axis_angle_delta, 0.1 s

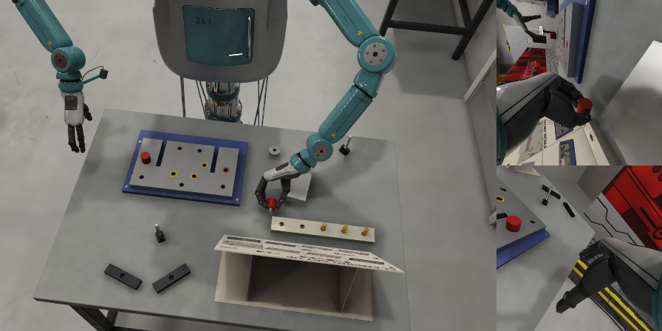R 349 -389 118, 0 0 -100, 100 0 0, 96, tips 15 -12 123, 21 106 124, 4 106 125. L 514 176 37, 64 -9 -76, 14 99 0, 22, tips 15 -28 125, 22 -66 126, 4 -65 125. Base. Camera 1126 83 1180, -54 1 -84, -3 100 4

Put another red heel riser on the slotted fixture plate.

right position: 0.0 0.0 0.0
left position: -0.1 0.0 0.3; gripper: 0.7; thumb: 0.1 -1.1 -0.3; index: -0.1 0.9 -0.3; middle: 0.0 0.2 -0.1
base: 0.0 0.0 0.0
